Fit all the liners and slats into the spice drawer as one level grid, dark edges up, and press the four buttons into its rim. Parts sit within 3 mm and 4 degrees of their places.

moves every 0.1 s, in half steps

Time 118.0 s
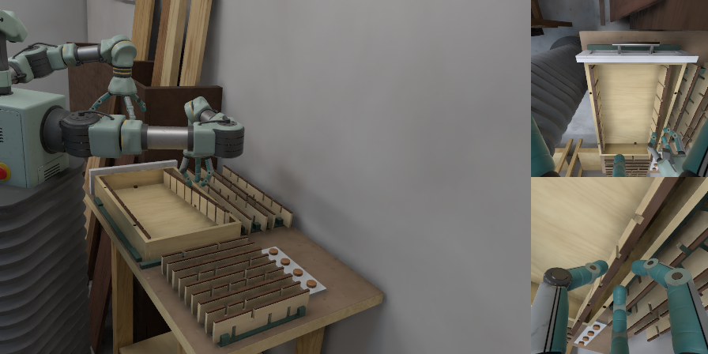C522 R458648604503600494582501557034t500475646i521513647m479513647e483590543 L386611638500600500543500590142t500609627i595445629m405445629e318568629

R544490433503500503500
R544490433
R544492433504500501500
R544494433
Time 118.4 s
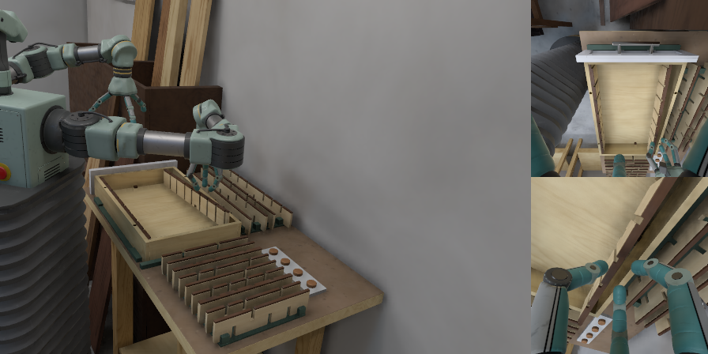C522 R466648593502600496582500557034t500475646i521513647m479513647e483592529 L386611638500600500543500590142t500609627i595445629m405445629e318568629

R544494433504500501500
R542492435
R539492438503500503500
R539492438
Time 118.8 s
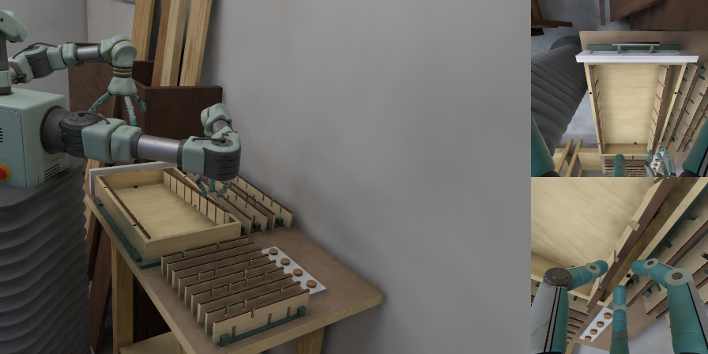C522 R474647582501600498582500557034t500475646i521513647m479513647e482594515 L386611638500600500543500590142t500609627i595445629m405445629e318568629

R541494436501500501500
R539496438503500500500e484516439
R534496443
R525496455501500501500
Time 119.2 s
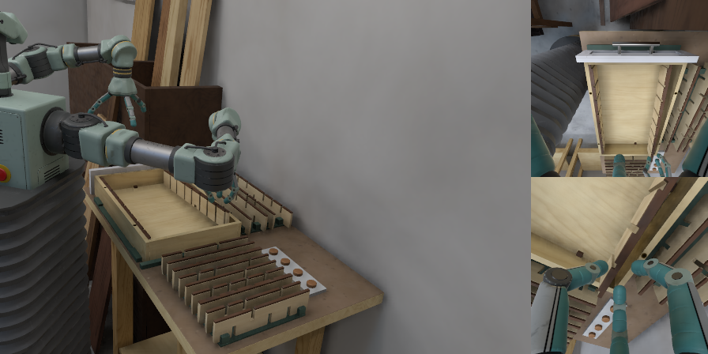C522 R480647572500600500582500557034t500475646i521513647m479513647e479597503 L386612638500600500543500590142t500609627i595445629m405445629e318569629

R518494467501500501500
R510494482
R504496490
R499496496
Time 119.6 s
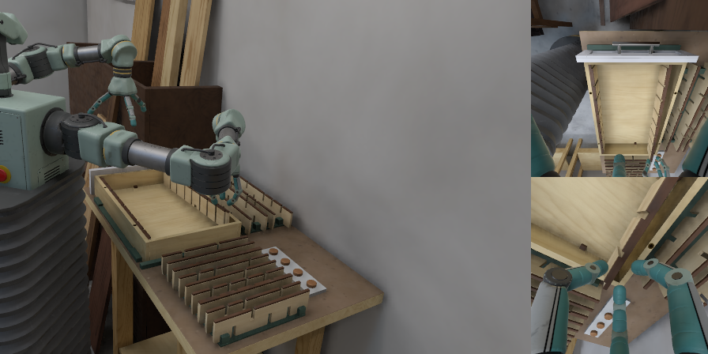C522 R482646569499600501582500557034t500475646i521513647m479513647e478597499 L386611638500600500543500590142t500609627i595445629m405445629e318569629

hold
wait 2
R497500500
R497504500
R497508500
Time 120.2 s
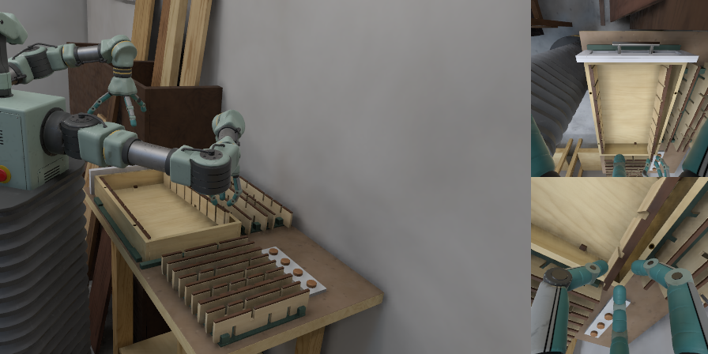C522 R482647569499600500582500557034t500475646i521513647m479513647e477597499 L386611638500600500543500590142t500609627i595445629m405445629e318569629

R497510500
R496512499
R497512497
R497512497
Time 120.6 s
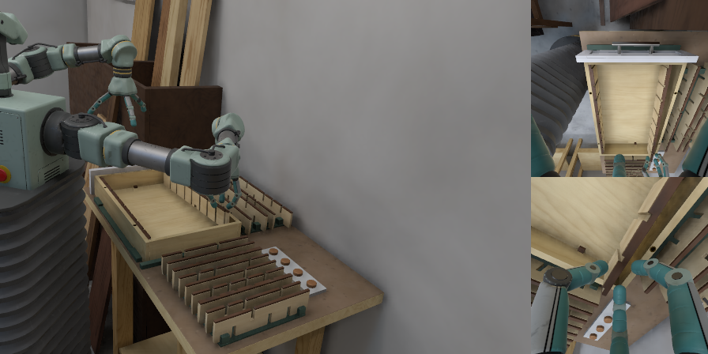C522 R482649569499600500582500557034t500475646i521513647m479513647e477597499 L386611638500600500543500590142t500609627i595445629m405445629e318569629

R497512497
R497512497
R499512496499500499500
R500510497
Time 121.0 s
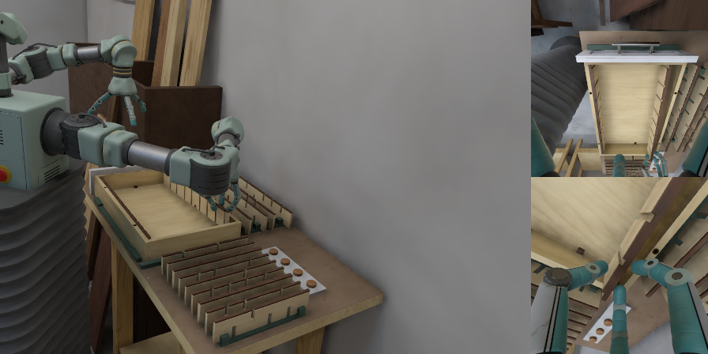C522 R482652569499600500582500557034t500475646i521513647m479513647e477598498 L386611638500600500543500590142t500609627i595445629m405445629e318569629

R500510497
R499510499
R497512497
R497510497
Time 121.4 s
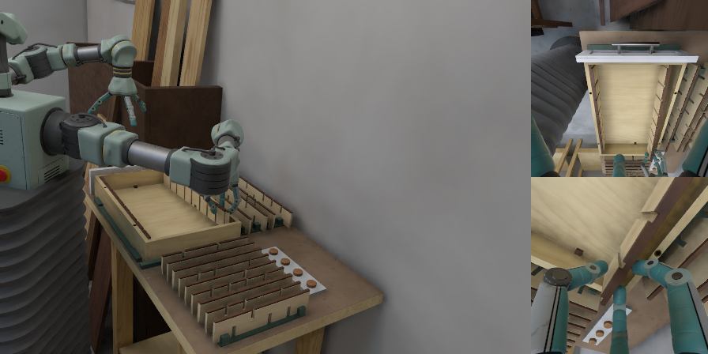C522 R482654569500600500582500557034t500475646i521513647m479513647e477598498 L386611638500600500543500590142t500609627i595445629m405445629e318569629

R499510499
R499510499
R500510497
R499510499
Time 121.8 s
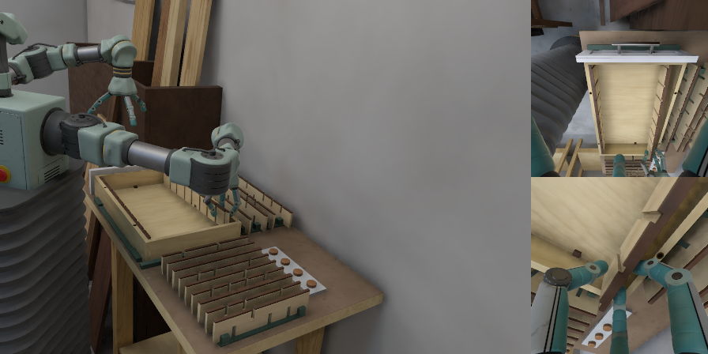C522 R483657569500600500582500557034t500475646i521513647m479513647e477598498 L386611638500600500543500590142t500609627i595445629m405445629e318569629

R499506499
hold
hold
hold
Rt500505500i496497500m504497500
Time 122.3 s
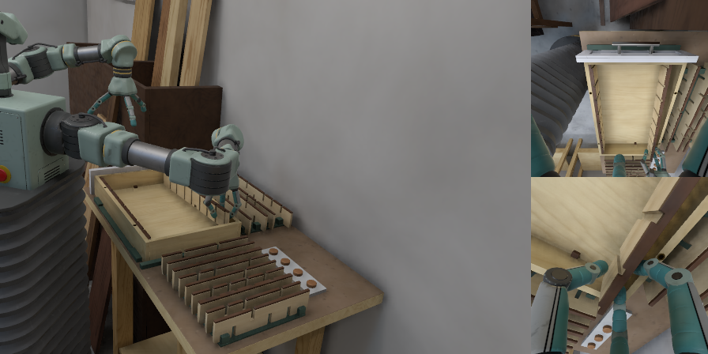C522 R483658569500600500582500557033t500476646i521513647m479513647e477598498 L386611638500600500543500590142t500609627i595445629m405445629e318569629

hold
Rt500505500i496497500m504497500
Rt500505500i496497500m505497500
Rt500505500i496498500m505498500
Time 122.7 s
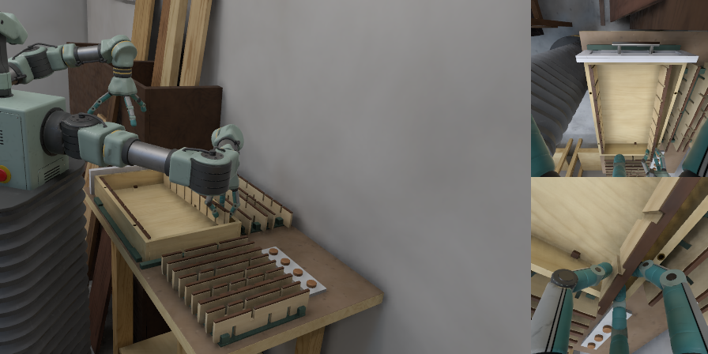C522 R483658569500600500582500557021t500482647i517509647m484509647e477598498 L386611638500600500543500590142t500609627i595445629m405445629e318569629

Rt500505500i495498500m505498500
Rt500499500i495498500m505497500
R499498499i499499500m505497500
Rm505496499
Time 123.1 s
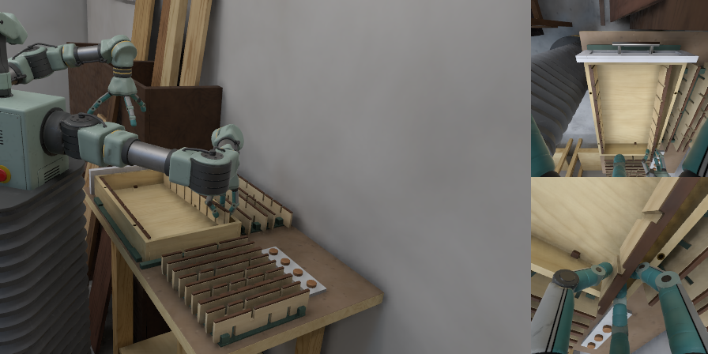C522 R483658569500600500582500557016t500481647i513508647m489508648e477598498 L386611638500600500543500590142t500609627i595445629m405445629e318569629

Rm506496499
Rm506496499
hold
Rt500502499i498499499m502497498
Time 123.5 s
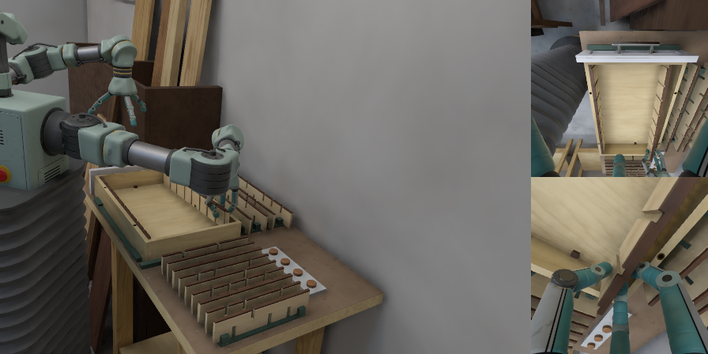C522 R483658569500600500582500557014t500481647i514508647m493507648e477598498 L386611638500600500543500590142t500609627i595445629m405445629e318569629

Rt500512495i485491492m514490490
Rt500522489i475485482m524483479
Rt500526485i472483477m529480473
hold
Rt500525485i475484479
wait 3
R499492499
hold
R499490499
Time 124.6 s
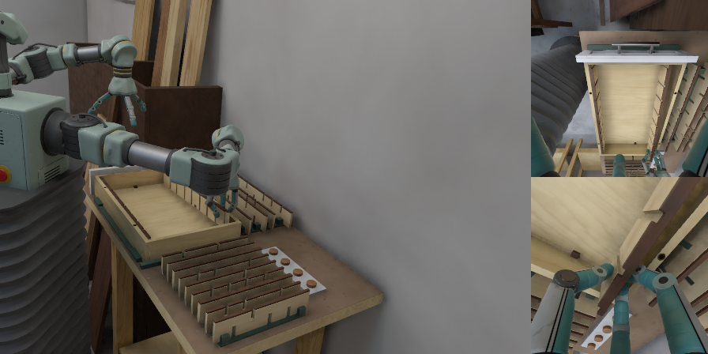C522 R483658569500600499582501557005t500484646i507506644m497506645e477598498 L386612638500600500543500590142t500609627i595445629m405445629e318569629

R499486499
R499484499
R497482500
R497480500
R497478500
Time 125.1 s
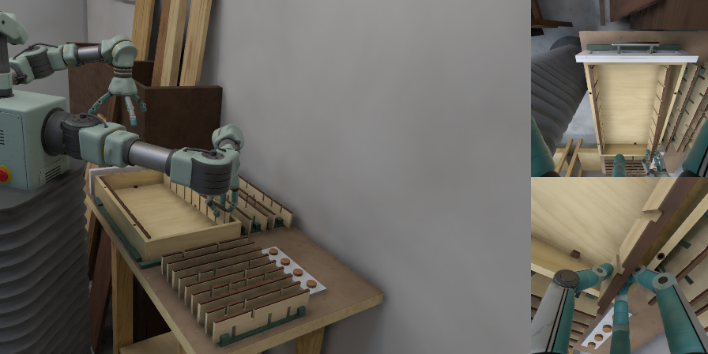C522 R483657569500600499582501557005t500483646i507505644m497505645e477598498 L387612638500600500543500590142t500609627i595445629m405445629e318569629

R497478500
R497478500
R499480499
R499482499
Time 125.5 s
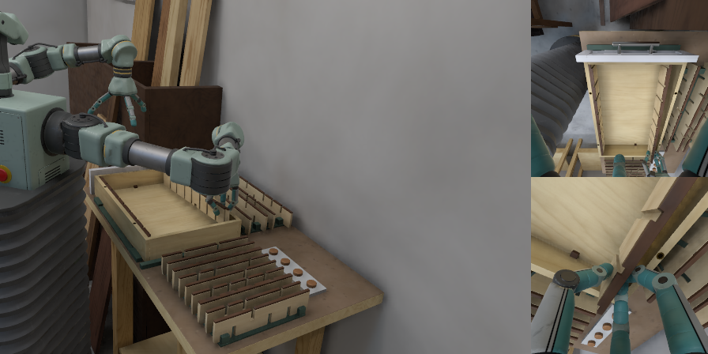C522 R483656569500600500582500557005t500483646i507505644m497505645e477597499 L387611638500600500543500590142t500609627i595445629m405445629e318569629

R499474499
Rt500526484e503506506
hold
hold
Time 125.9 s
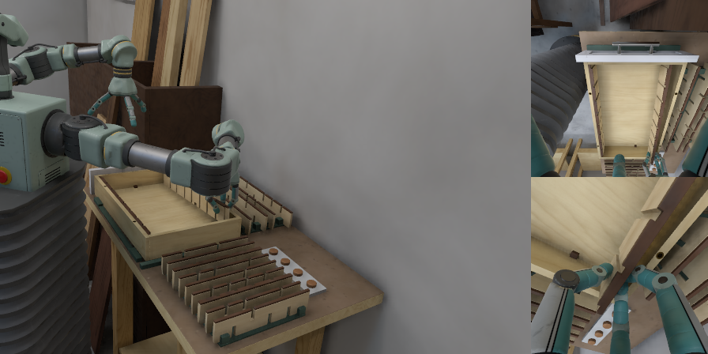C522 R483654569500600500582500557005t500483646i507505644m497505645e477598499 L386612639500600500543500590142t500609627i595445629m405445629e318569629

hold
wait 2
R499488496
R499490496
hold
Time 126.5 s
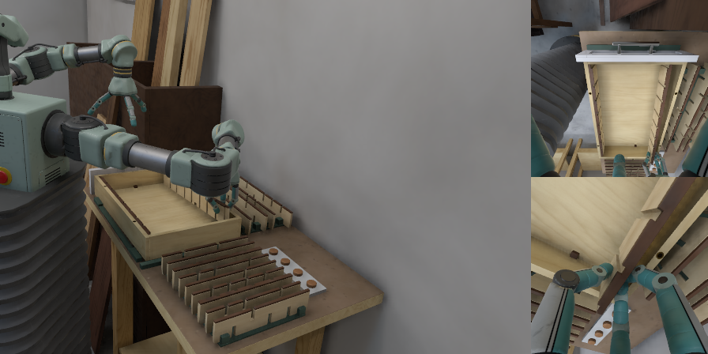C522 R483654569500600500582500557005t500483646i507505644m497505645e477598499 L387611639500600500543500590142t500609627i595445629m405445629e318569629

R497490497
R497490497
R497492497
R497494497
R497494497
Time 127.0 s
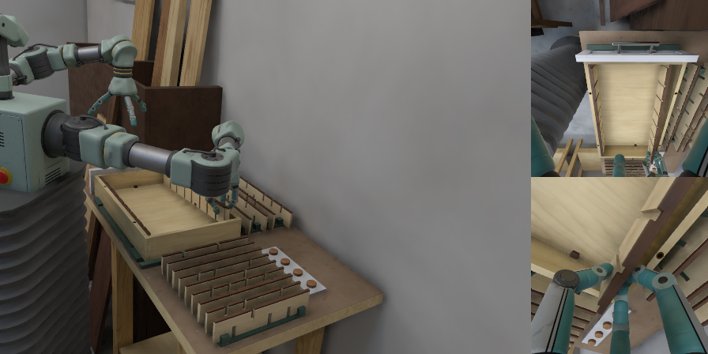C522 R483655569500600500582500557005t500483646i507505644m497505645e477598499 L387612638500600500543500590142t500609627i595445629m405445629e318569629

R497494497
hold
R496492496
R496492496
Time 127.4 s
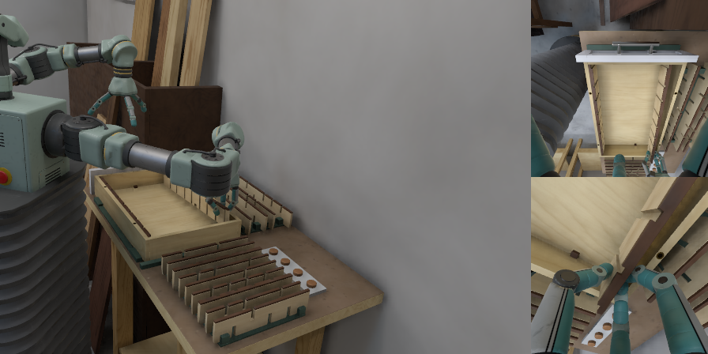C522 R483656569500600500582500557005t500483646i507505644m497505645e477599498 L387612638500600500543500590142t500609627i595445629m405445629e318569629

R496494496
R496494499
R496494499
R496494499
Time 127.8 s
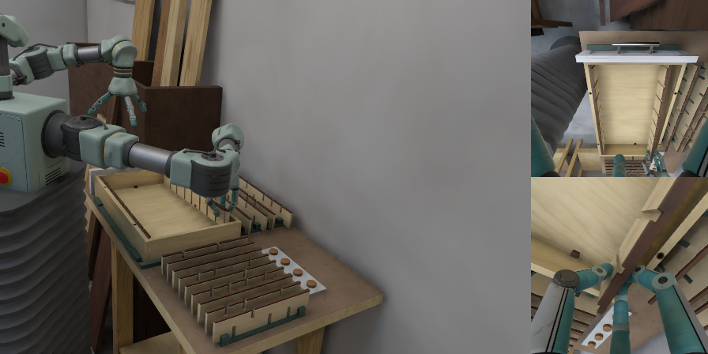C522 R483657569500600500582500557005t500483646i507505644m497505645e477599498 L387612638500600500543500590142t500609627i595445629m405445629e318569629

R497492497
R497492497
R497492497
hold
